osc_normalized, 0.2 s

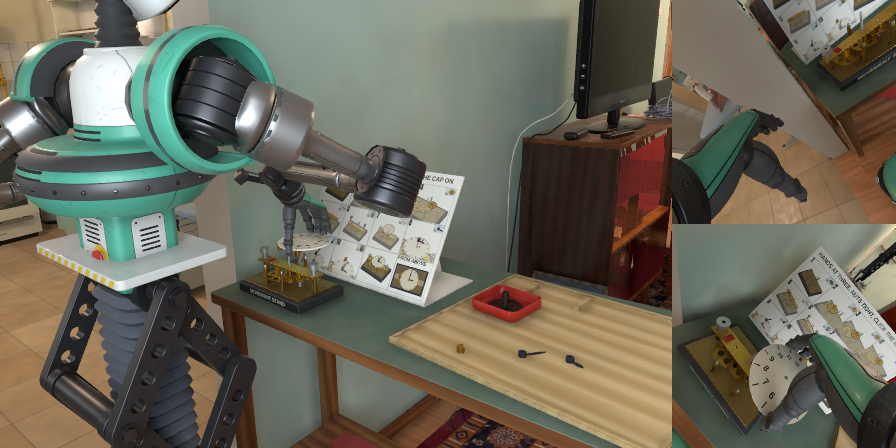R 405 56 963, 4 2 -100, 94 33 4, 96, tips 15 -18 120, 22 110 122, 5 109 124, -12 108 121, -28 100 105. L 229 381 942, 0 1 -100, -100 0 0, 96, tips 15 12 123, 21 -106 124, 4 -106 125, -13 -107 122, -28 -104 102. Base. Camera -470 -890 1390, 69 66 -29, 68 -73 -5

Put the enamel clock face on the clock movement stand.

[0.008, 0.205, -0.003, 0.011, 0.001, 0.013, -1.00, 0.006, -0.003, -0.001, 0.000, 0.000, 0.000, 0.000, 0.000, 0.000, 0.000, 0.000, 0.000, 0.000, 0.000, 0.000, 0.000, 0.000, 0.000, 0.000, 0.000, 0.000, -1.00, 0.000, 0.000, 0.000, 0.000, 0.000, 0.000, 0.000, 0.000, 0.000, 0.000, 0.000, 0.000, 0.000, 0.000, 0.000, 0.000, 0.000, 0.000]
